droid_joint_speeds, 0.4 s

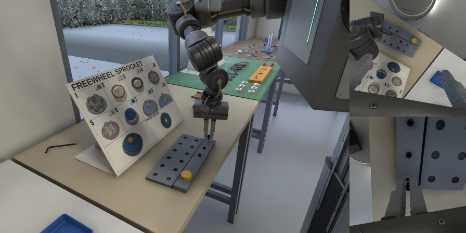R joints 82 11 -119 128 -70 -25 114, 315 -125 930, 0 0 -100, 100 2 0, 9. L joints 138 6 -87 120 -69 45 -146, 317 17 1345, 0 0 -100, 0 100 0, 110. Torso joints 878. Base. Camera 296 588 1358, 17 -87 -45, -98 -19 0

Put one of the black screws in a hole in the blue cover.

[0.15, 0.56, -0.03, 0.23, 0.05, 0.02, 0.16, 1.00, 0.00, -0.01, 0.00, 0.00, 0.00, 0.00, 0.00, 0.00, 0.002, 0.000, 0.000, 0.000]
